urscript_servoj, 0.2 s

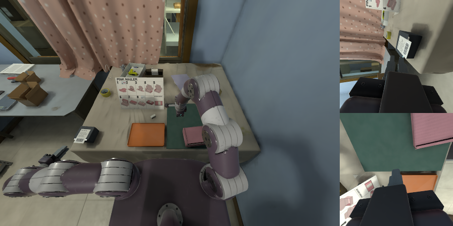R joints -17 43 14 94 -7 19 109, 502 -63 918, 17 1 -99, -98 -7 -17, 0. L joints 92 82 13 45 -107 -78 -50, 251 686 892, 94 -7 -34, -34 2 -94, 13. Torso joints 762. Base. Head 0 54. Camera 14 3 1628, 58 0 -81, 0 -100 0
servoj([-0.2933, 0.7490, 0.2499, 1.6414, -0.1182, 0.3364, 1.9008]) # right
rq_move(255) # right
servoj([1.6069, 1.4349, 0.2309, 0.7883, -1.8747, -1.3694, -0.8733]) # left
rq_move(221) # left
set_torso([0.762])
set_base([0.000, 0.000, 0.0000])
set_head([0.0011, 0.9501])

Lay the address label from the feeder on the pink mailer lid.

servoj([-0.2938, 0.7494, 0.2497, 1.6407, -0.1187, 0.3372, 1.9017]) # right
servoj([1.5798, 1.5347, 0.2039, 0.7130, -1.8549, -1.3527, -0.8679]) # left
rq_move(163) # left
set_base([0.000, 0.000, -0.0002])
set_head([0.0002, 0.9481])
